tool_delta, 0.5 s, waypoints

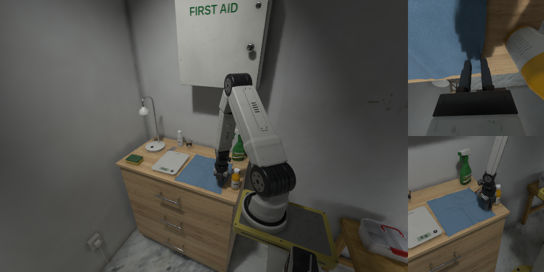R 89 627 659, 1 100 -4, 93 -3 -38, 16. Camera 1475, 0 46 89, 100 0 0

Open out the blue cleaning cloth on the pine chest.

R499500470500500500500
